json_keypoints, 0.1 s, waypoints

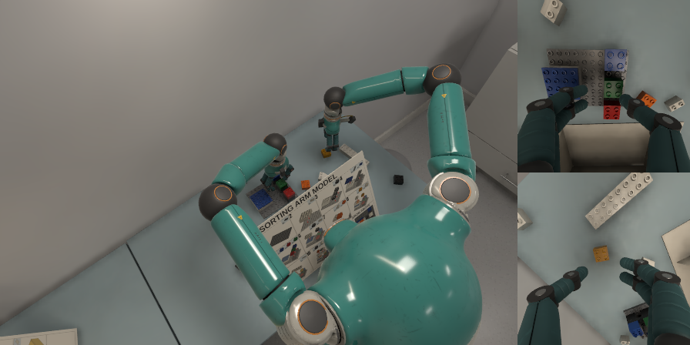R 492 -274 900, 0 0 -100, -87 50 0, 45, tips 0 -32 146, 12 31 147, -12 31 146. L 483 -21 884, 0 0 -100, -9 -100 0, 45, tips 0 31 145, 12 -31 146, -12 -31 146. Base. Camera 4 304 1932, 46 -24 -86, -59 -80 -9
{"right": {"points": [491.9, -274.1, 1020.3, 520.3, -290.7, 900.4, 463.8, -258.1, 900.2], "thumb": [0.0, -31.6, 145.7], "index": [11.5, 30.8, 146.5], "middle": [-11.5, 30.6, 146.1]}, "left": {"points": [483.1, -20.7, 1003.6, 480.3, -53.5, 883.7, 486.0, 11.3, 883.6], "thumb": [0.0, 31.4, 145.0], "index": [11.5, -30.7, 146.3], "middle": [-11.5, -30.7, 146.2]}, "base": [0.0, 0.0, 0.000]}

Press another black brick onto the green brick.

{"right": {"points": [491.7, -274.6, 1019.9, 519.9, -290.0, 899.9, 463.9, -258.5, 899.9], "index": [11.5, 31.2, 146.4], "middle": [-11.5, 30.8, 146.0]}, "left": {"points": [475.6, 57.6, 1002.5, 467.7, 26.4, 882.4, 483.3, 89.1, 882.5], "thumb": [0.0, 31.5, 145.0], "index": [11.5, -30.8, 146.2], "middle": [-11.5, -30.8, 146.1]}, "base": [-0.5, -0.2, 0.000]}
